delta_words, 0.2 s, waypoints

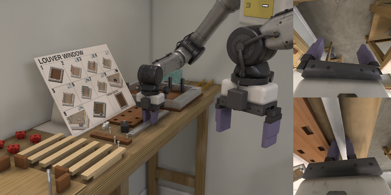R 13 437 1193, 0 100 0, 87 0 -48, 22. L 197 255 624, 0 100 0, 66 0 -75, 94. Base. Camera 453, 0 28 96, 100 0 0

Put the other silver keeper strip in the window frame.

R up 14 tipaway 0 close 6 L right 0 B500500500
